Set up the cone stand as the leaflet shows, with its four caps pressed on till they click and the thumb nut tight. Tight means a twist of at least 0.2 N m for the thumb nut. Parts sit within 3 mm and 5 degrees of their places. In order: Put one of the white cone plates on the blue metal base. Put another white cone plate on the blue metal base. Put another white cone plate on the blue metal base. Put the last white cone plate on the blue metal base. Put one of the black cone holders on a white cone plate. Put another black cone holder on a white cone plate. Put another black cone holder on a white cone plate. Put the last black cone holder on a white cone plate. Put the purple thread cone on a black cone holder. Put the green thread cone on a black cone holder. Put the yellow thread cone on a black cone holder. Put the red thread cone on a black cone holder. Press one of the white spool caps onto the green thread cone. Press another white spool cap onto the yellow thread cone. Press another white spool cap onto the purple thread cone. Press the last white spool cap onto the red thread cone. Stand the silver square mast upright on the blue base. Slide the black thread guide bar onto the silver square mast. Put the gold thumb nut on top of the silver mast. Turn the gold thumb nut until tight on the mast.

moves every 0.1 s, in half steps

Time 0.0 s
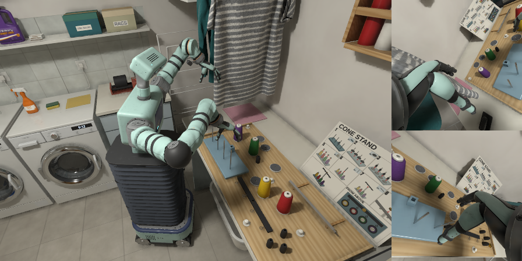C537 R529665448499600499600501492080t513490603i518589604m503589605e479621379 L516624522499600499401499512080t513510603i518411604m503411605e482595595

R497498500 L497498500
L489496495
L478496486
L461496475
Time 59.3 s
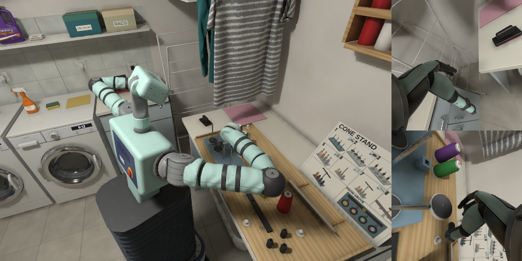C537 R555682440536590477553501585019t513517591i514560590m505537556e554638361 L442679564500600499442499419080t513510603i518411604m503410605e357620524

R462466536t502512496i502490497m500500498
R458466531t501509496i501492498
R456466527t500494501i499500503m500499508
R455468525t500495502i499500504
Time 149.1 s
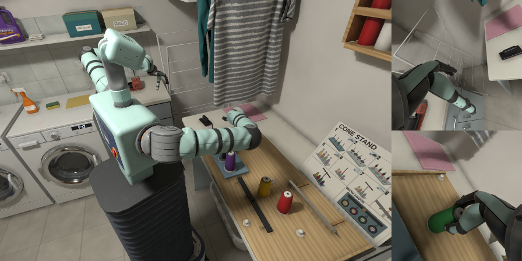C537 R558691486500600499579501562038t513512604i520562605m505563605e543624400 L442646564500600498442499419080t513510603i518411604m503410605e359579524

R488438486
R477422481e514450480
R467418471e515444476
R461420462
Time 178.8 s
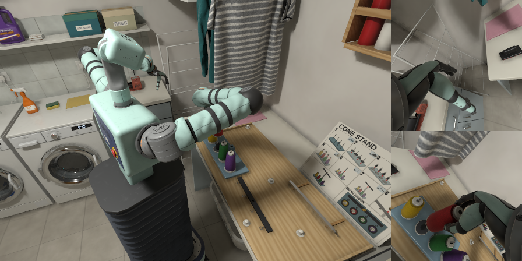C537 R521660476500600499588500547037t513513604i521564605m505562605e541590406 L442646564500600498442499419080t513510603i518411604m503410605e359579524

R500558497
R499562494
R497564493
R499560494
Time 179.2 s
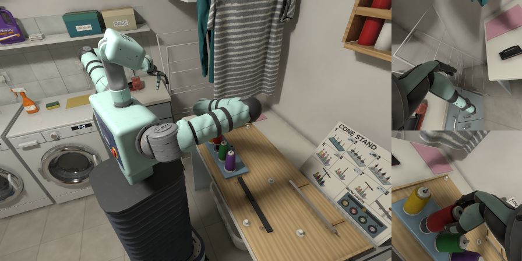C537 R521674476500600499588501547037t513513604i521564605m505562605e542601408 L442646564500600498442499419080t513510603i518411604m503410605e359579524

R501556496
R498544496
R498528496
R498512496
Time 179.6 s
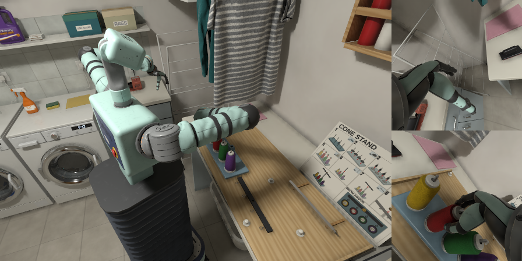C537 R521685476500600499588500547037t513513604i521564605m505562605e542608409 L442646564500600498442499419080t513510603i518411604m503410605e359579524

R498500496
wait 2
Rt500509499i499495500m500495499
Rt500501500i500499500m500499500
Rt500499500i500501500m500501500
Rt500498500i500502500m500501500
R500498497t500498500i500502500m500502500
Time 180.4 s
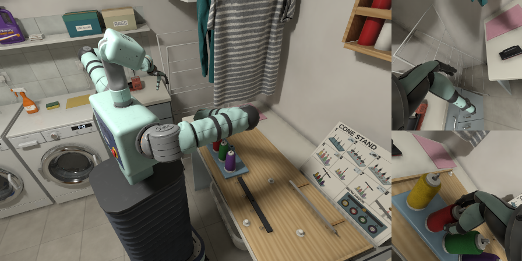C537 R521685475500600499588500547041t514511605i521566606m505564605e542609409 L442646564500600498442499419080t513510603i518411604m503410605e359579524

Rt500497500i500502500m500502500
R500498497t500493500i500507500m500510500
Rt499492500i499509500m500511500
Rt499494500
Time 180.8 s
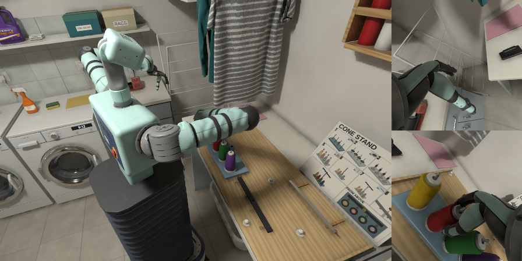C537 R521685475500600499588500547054t513506605i521572606m505572606e542609409 L442646564500600498442499419080t513510603i518411604m503410605e359579524

hold
hold
hold
R500486497
R500466497
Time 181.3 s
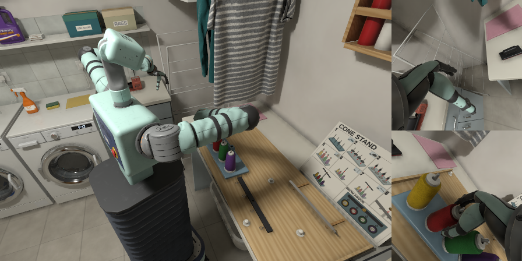C537 R521684475500600499588500547061t513503605i520576606m505576605e542608409 L442646564500600498442499419080t513510603i518411604m503410605e359579524

R502446497
R506436495
R518438488
R537450480500498500500
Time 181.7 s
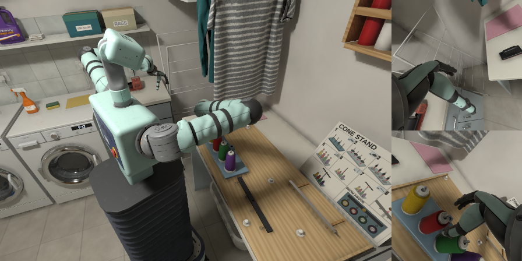C537 R523672475500600500588500547061t513503605i520576606m505576605e543599405 L442646564500600498442499419080t513510603i518411604m503410605e359579524

R555472471
R573494464500496500500
R584512459500494500500
R585524457500494500500
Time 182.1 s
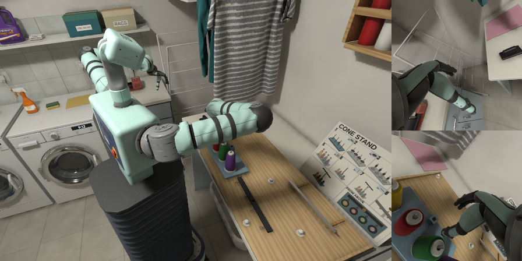C537 R538670468500600499587501550061t513503605i520576606m505576605e548599391 L442646564500600498442499419080t513510603i518411604m503410605e359579524

R583530453500494500500e510516438
R580534447501494498500
R576536441501494498500
R570538437500494500500
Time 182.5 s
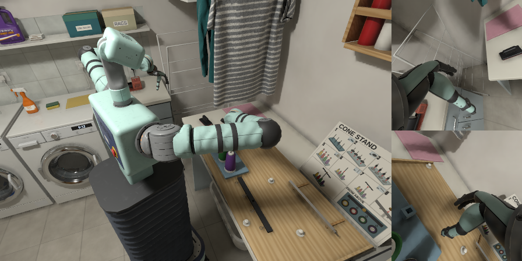C537 R554677458500600499584501554061t513503605i520576606m505576605e549603376 L442646564500600498442499419080t513510603i518411604m503410605e359579524

R563538432500494500500
R558538426501494498500
R551538421501494498500
R545538419500494500500e491504447
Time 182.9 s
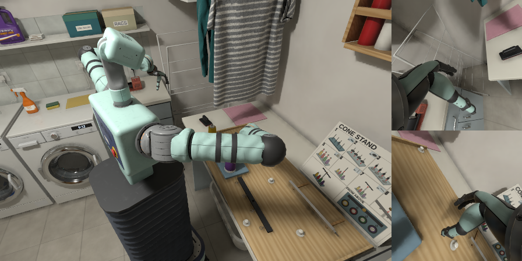C537 R568686443500600499582500558061t513503605i520576606m505576605e548607361 L442646564500600498442499419080t513510603i518411604m503410605e359579524

R543538420500494500500
R541536421500496500500
R537528431500498500500
R527522448500498500500
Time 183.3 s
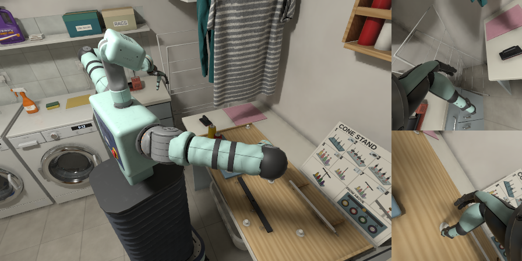C537 R578696424500600499579501561061t513503605i520576606m505576605e546608351 L442646564500600499442499419080t513510603i518411604m503410605e359579524

R516514467
hold
R500498497
hold
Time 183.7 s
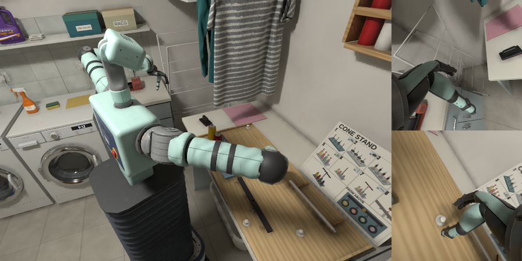C537 R580698420500600499579501562061t513503605i520576606m505576605e545608349 L442646564500600499442499419080t513510603i518411604m503410605e359579524

hold
hold
R500510497t500502500i500499500m500497500
R498522499t500508500i500493500m500492500
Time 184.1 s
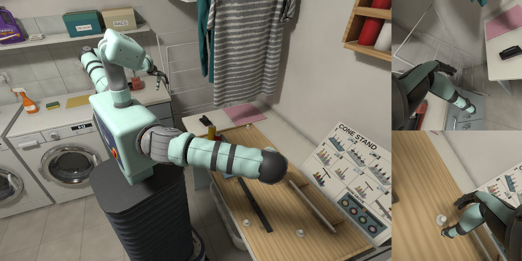C537 R581700419500600499579501562059t513503605i520575606m505574605e545609349 L442646564500600498442499419080t513510603i518411604m503410605e359579524

R499526502t500512500i500489500m500488500
R500524500t500511500i500489500m500488500
R500524500t500510500i500489500m500495500
R498524499t500503500i500494500m500495500
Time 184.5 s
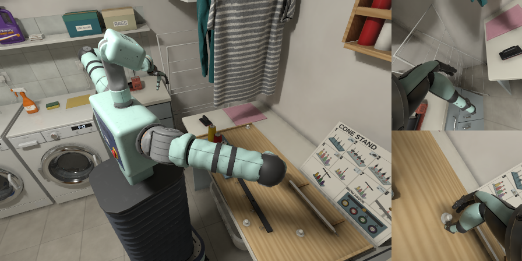C537 R581706420500600499579501562033t513516605i520562606m505563605e545614351 L442646564500600498442499419080t513510603i518411604m503410605e359579524

R498522499t500503500i500496500
R498520499t500500499i500498500m500499500
R500510497t500507499i499495499m500496499
Rt500502500i500499500m500499500
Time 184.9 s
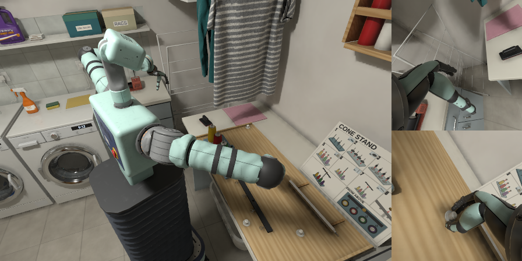C537 R581710420500600499579501562028t513518604i520558606m505560605e545617352 L442646564500600498442499419080t513510603i518411604m503410605e359579524

Rt500504499i500498499m500497499
R498496499t500499500i500502500m500501500
Ri500502500
hold
Rt500503500i500496500m500496500
R500498500
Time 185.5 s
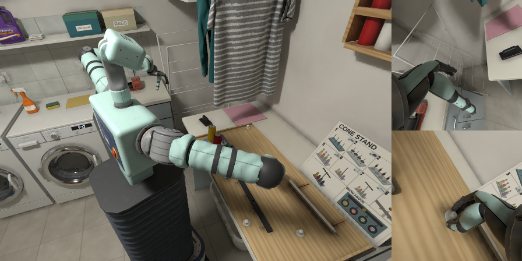C537 R581710420500600499579501562023t513521604i520557605m505557605e545617352 L442646564500600498442499419080t513510603i518411604m503410605e359579524

Rt500504500i500495500m500496500
Ri500495500m500496500
Rt500503500i500496500m500496500
Ri500495500m500496500
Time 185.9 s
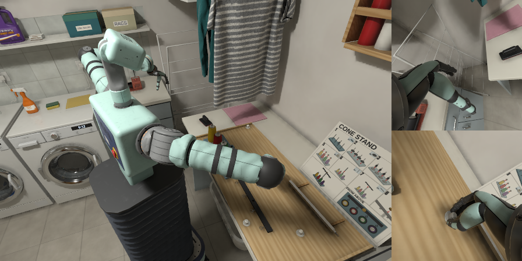C537 R581710420500600499579501562015t513525604i520551605m505552605e545617352 L442646564500600498442499419080t513510603i518411604m503410605e359579524

Rt500503500i500495500m500496500
Rt500503500i500495500m500496500
Rt500498500i500499500m500496500
Rm500495500
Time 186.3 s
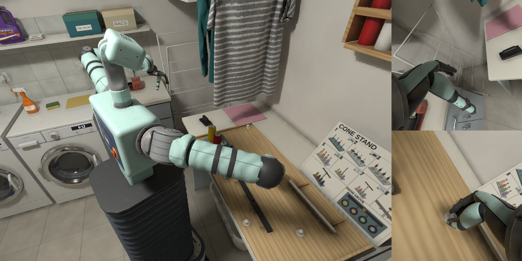C537 R581710420500600499579501562011t513525604i520548606m505549605e545617352 L442646564500600498442499419080t513510603i518411604m503410605e359579524

Rt500504499i500497499m500499499
Rt500508498i499496499
Rt500506499i500497499
R498492499
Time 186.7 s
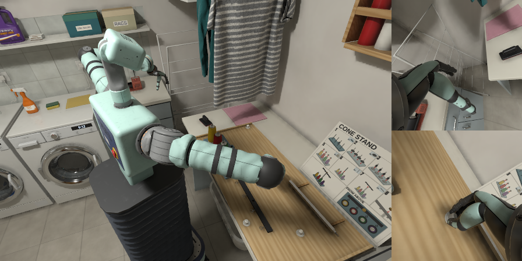C537 R581710420500600499579501562009t513526604i520547605m505549605e545617352 L442646564500600498442499419080t513510603i518411604m503410605e359579524

R496482499
R487464505t501505499i499497499m500498499e501474496
R475446514e501462496
R460436525e501462498
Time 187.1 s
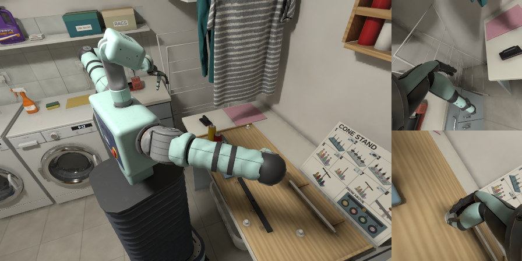C537 R578703422500600499579500562009t513526604i520547605m505549605e545612351 L442646564500600498442499419080t513510603i518411604m503410605e359579524

R444436536t501506499
R435438542i499496498m500497499
R433440545t501507498
R432446547i499496499
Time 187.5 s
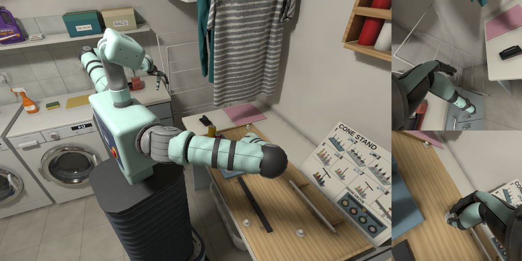C537 R565689431500600499579500561008t513527604i520547605m505549605e546607352 L442646564500600498442499419080t513510603i518411604m503410605e359579524

R432450547
R431450549e510482544
R427454551
R425456550
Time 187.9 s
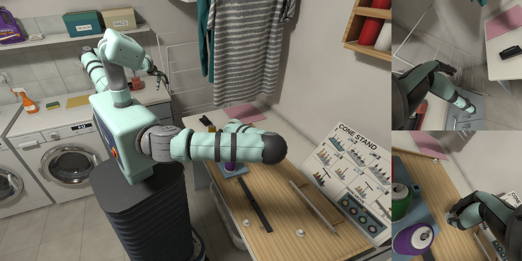C537 R547678444500600499579500561008t513527604i520547605m505549605e548603361 L442646564500600499442499419080t513510603i518411604m503410605e359579524

R426454548
R428458549
R429464550
R440476543
